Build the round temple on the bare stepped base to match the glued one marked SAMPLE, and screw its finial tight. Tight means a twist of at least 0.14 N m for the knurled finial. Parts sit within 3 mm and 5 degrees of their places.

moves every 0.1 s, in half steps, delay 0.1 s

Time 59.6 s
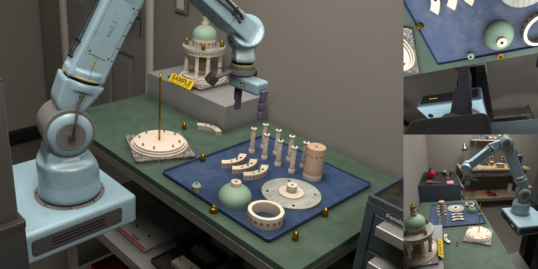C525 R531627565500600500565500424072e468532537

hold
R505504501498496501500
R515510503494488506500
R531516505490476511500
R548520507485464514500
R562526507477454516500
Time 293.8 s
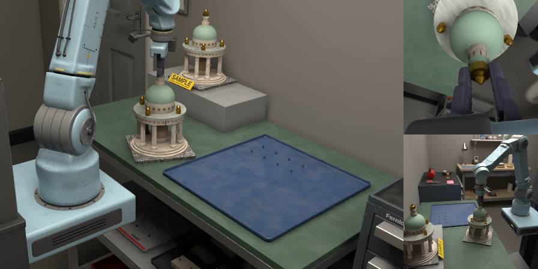C525 R476620620500600500471500404021e441530557

R506502494501608502500
R505502492500608500500
R502502492500610500500
R499502491500606500500
R498502492500608500500
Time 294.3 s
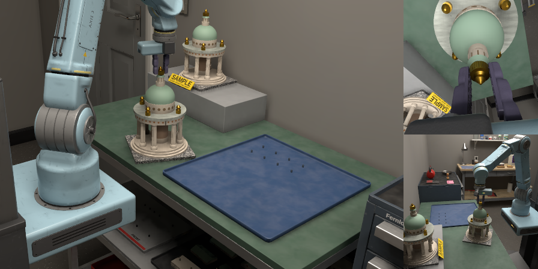C525 R478621618500600501403500475021e437530558

R495502491500608500500
R493502492500600500514
R495502496500560500509
R496502500
hold
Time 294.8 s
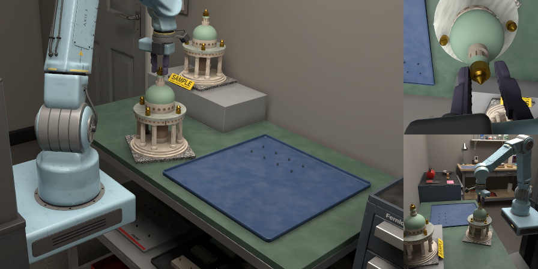C525 R478621616501600501413500550030e433530559

R497502502501488502500
R501502506501450502500
R505502509500414500500
R504502511500396500500
R503500512500390500500
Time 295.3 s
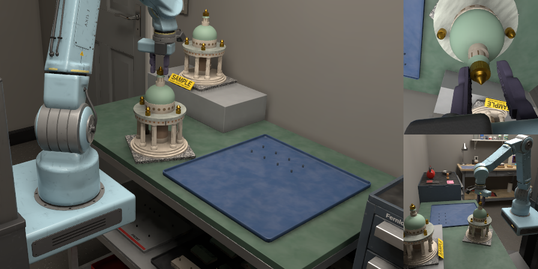C525 R478621617500600501400500509030e437530559

R498500513500392500500
R494500510500394500500
R493500509500392500500
R492500507500392500500
R489500504500394500500
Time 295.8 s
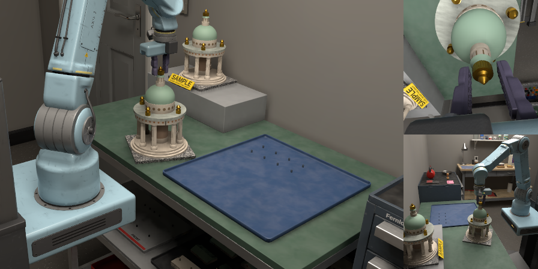C525 R477621620499600501441500419030e442531558

R488500503500394500500
R488500500500390500500
R488500500500392500500
R486500496499392498500
R489500493499390498500
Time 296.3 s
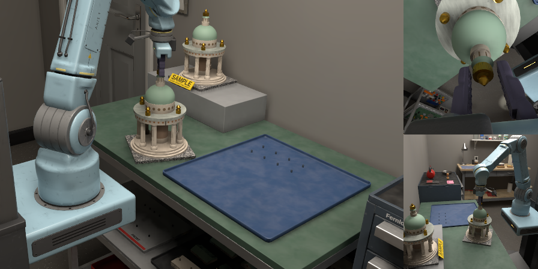C525 R474621620499600500537500407030e445530555

R491500489500392500500
R493498488500392500500
R494498490500392500500
R497500490500390500500
R502500487500392500500
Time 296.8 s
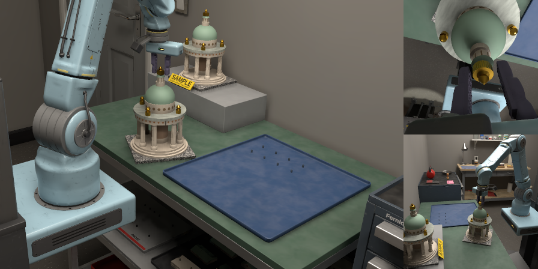C525 R472621617500600499600500494030e447529552

R504500486500396500500
R504500486500398500500
R506500490500396500500
R508498490500396500500
R512500493500400500500
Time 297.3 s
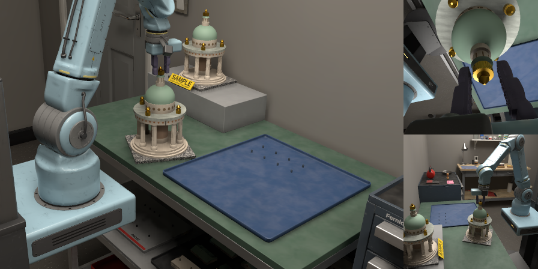C525 R473621614501600499561500579030e450529548

R511500496500400500503
R512500500500400500500
R511500503500408500497
R508500502500446500500
R503500501500482500500
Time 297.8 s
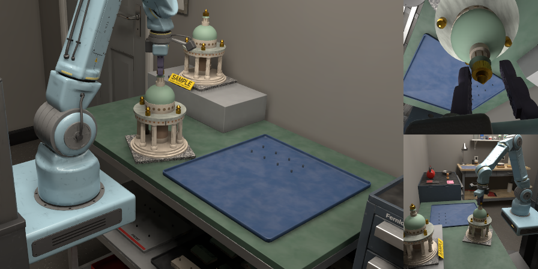C525 R476621614501600500487500599033e454529546

hold
R500500500500500500505
hold
hold
R498500501500500500488
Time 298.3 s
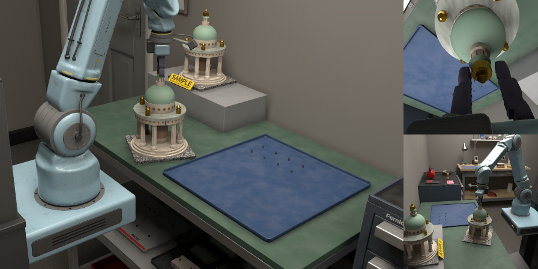C525 R476621614501600500483500599028e454529546

R497500502500508500500
R495500503500544500500
R491500501501582502500
R489500502501600502500
R490500503500604500500
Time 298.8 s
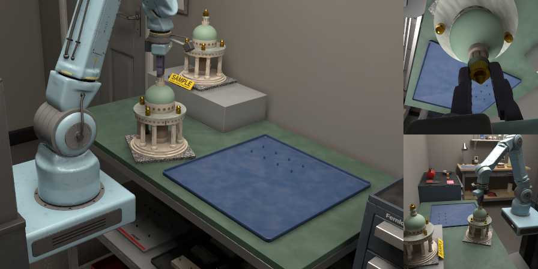C525 R475621614501600500534500594021e452529547

R491500505500604500490
R492500507500602500500
R494500506500604500500
R495500508500604500500
R498500508500604500500
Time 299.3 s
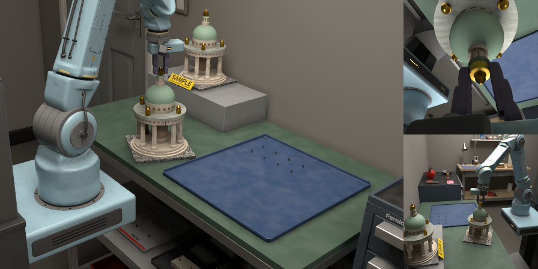C525 R473621616500600499597500524021e448529550

R498500508500604500500
R501498509500604500500
R502498508500606500500
R502500508500606500500
R504500507500608500500
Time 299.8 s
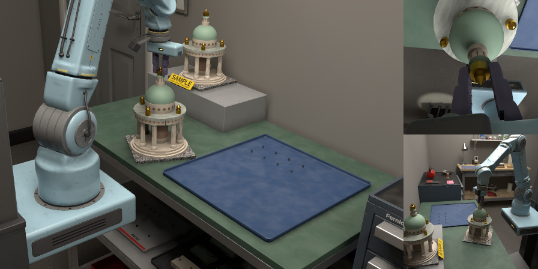C525 R473621619500600499574500433021e445530554

R508500505500610500500
R508500502500608500500
R510500501500610500500
R511500498500608500500
R510500497500610500500
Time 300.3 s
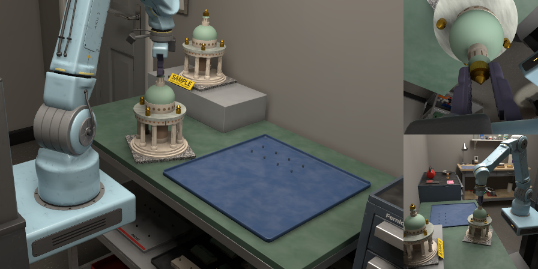C525 R476621620499600500480500402021e442530556

R509500495500608500500e482500508
R508500493500608500500e479500508
R507500491500608500500
R506500490500608500500
R503498489500610500500
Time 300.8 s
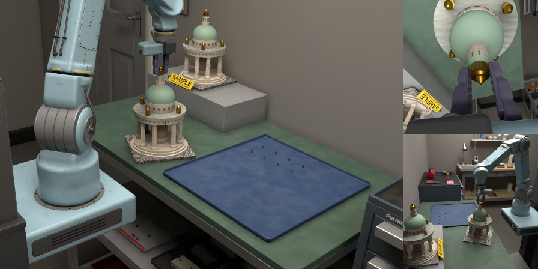C525 R478621618500600500403500475021e438530558

R500500488500610500500
R498500489500608500500
R497500490500598500515
R496500493500558500508
R496500498500520500500
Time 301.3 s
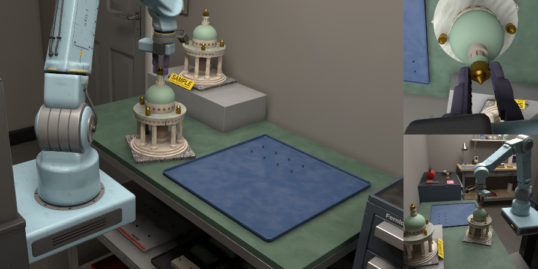C525 R478621616500600501412500548029e433530559

hold
R498500501500490500500
R502500503500452500500
R507500508500412500500
R504500511500396500500
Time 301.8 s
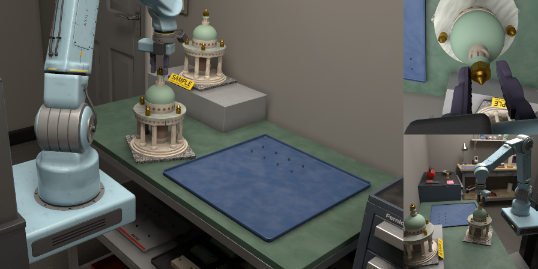C525 R478621616500600501402500518029e435530559

R502502511500392500500
R497502511500390500500
R494502510500392500500
R492500510500392500500
R491498508500394500500
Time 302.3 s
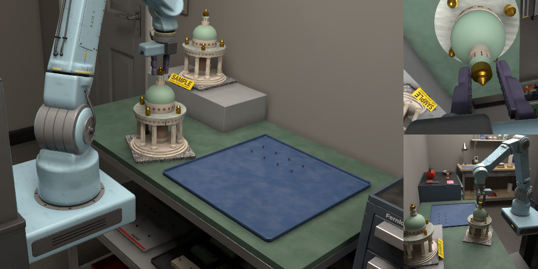C525 R478621619500600501433500426029e440530558

R490498506500390500500
R487500505500388500500
R485500502500388500500
R487500498500390500500
R488500495500392500500
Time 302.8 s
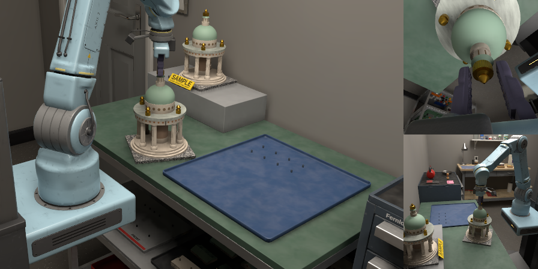C525 R474621620499600500530500405029e444530556

R490502492500392500500
R491502489500392500500
R494500490500394500500
R496500489500396500500
R497500488500396500500
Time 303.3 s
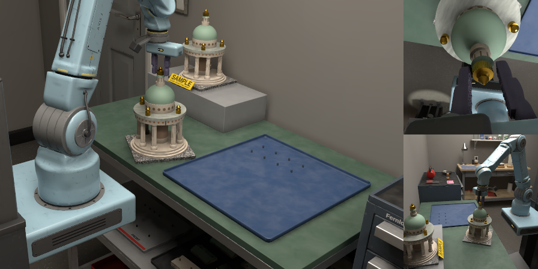C525 R472621618499600499597500475029e446529552

R500498488500398500500
R502498487500396500500
R505500488500396500500
R506500490502396499500
R508500493500398500500
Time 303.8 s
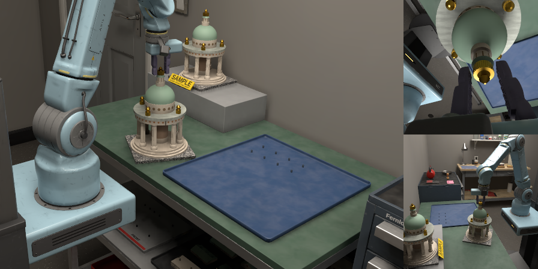C525 R473621615501600499575500566029e449529548

R510498494500400500500
R512500497500400500503
R512502500500398500503
R511502503500408500503
R505502501500446500495
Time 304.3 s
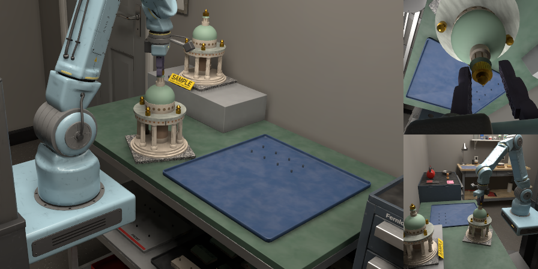C525 R476621614501600500487500599032e454529547

R502500499500480500500
hold
hold
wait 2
R499498503500500500489
R498498504500508500500
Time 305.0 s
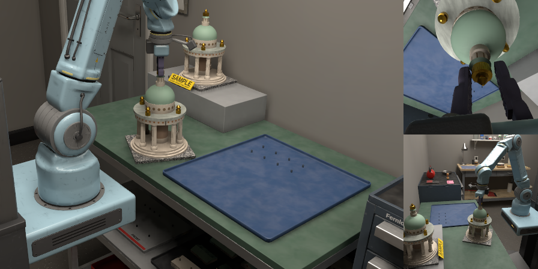C525 R476621614501600500484500599027e454529546

R495498503500544500500
R492498502501582502492
R492496502500600500500
R492496502500604500500
R493496504500606500504
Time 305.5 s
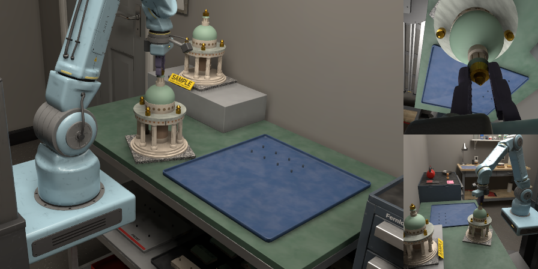C525 R474621615501600499542500591020e451529548

R496496505500606500500
R496496505500602500500
R497496506500602500500
R497496506500604500500
R500496507500606500500
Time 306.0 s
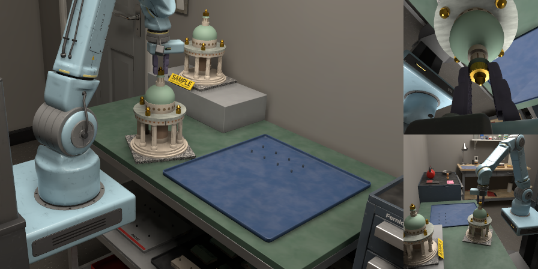C525 R473621617500600499599500515020e448529551

R501496506500608500500
R503496505500608500500
R505496504500608500500
R506496503500610500500
R506496503500608500500
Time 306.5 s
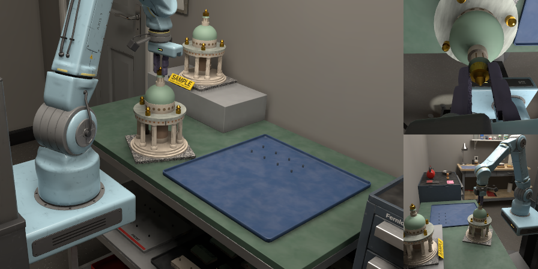C525 R474621619499600500565500424020e445530554

R508496502498608501500
R508496502498608501500
R507496500500610500500
R508496498500610500500
R508496498500608500500
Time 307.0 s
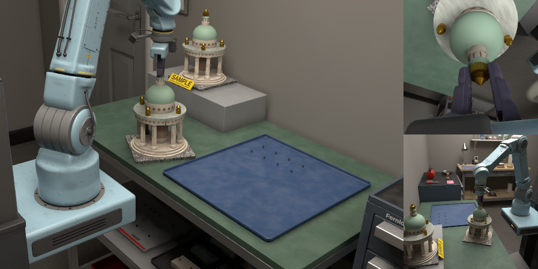C525 R476621619499600500469500405020e442530557

R505496497500608500500
R504496495500608500500
R503496494500608500500
R501496495500608500500
R501496495500610500500
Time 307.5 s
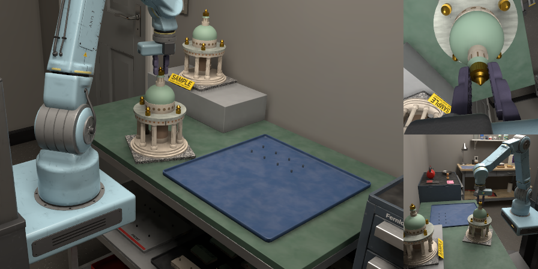C525 R478621617500600501403500476020e437530558

R499496494500610500500
R499494494500594500515
R501496497502554499509
hold
R500500500500502500500
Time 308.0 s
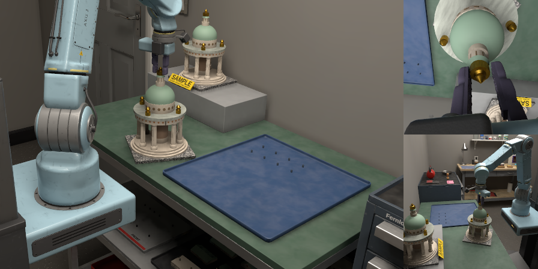C525 R478620616501600501413500549029e434530558

R500500500498488501500
R505500504498448501500
R507500508500412500500
R504500511500396500500
R498500513500392500500
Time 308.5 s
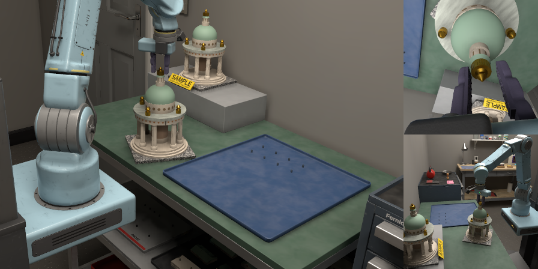C525 R479620617500600501400500506029e437530558

R495502512500394500500
R494502510500392500500
R493502509500390500500
R491502508500392500500
R490500506500392500500
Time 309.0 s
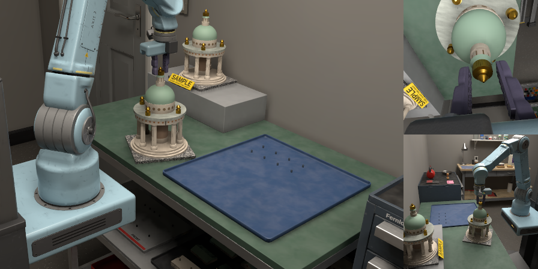C525 R477621620500600501442500419029e442530558

R489500504500392500500
R488500500498394501500
R487500498498392501503
R487500494500394500500
R490500492500398500494
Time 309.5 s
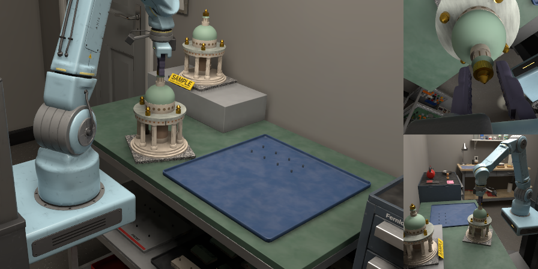C525 R474621620499600499539500408032e445530555

R496500493500426500500
R500500496500458500471
R500500496500482500500
hold
hold
